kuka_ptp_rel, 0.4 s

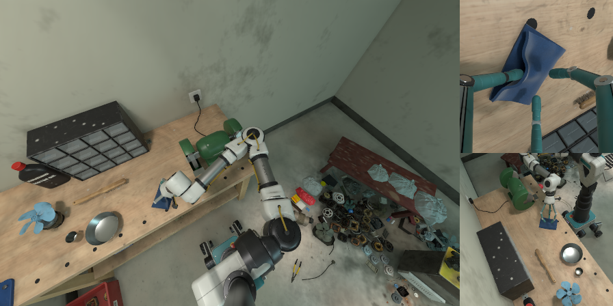R joints 97 26 -96 132 59 -67 61, 498 148 925, 33 42 -84, 53 66 53, 45, tips 0 -29 199, 25 14 199, -25 15 199. Torso joints 281. Camera 117 -39 1788, 42 -25 -87, -52 -85 0

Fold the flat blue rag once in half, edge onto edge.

PTP_REL {A1 5.14, A2 1.84, A3 3.69, A4 2.69, A5 11.06, A6 -3.52, A7 -1.53}
GRIP(45.4)
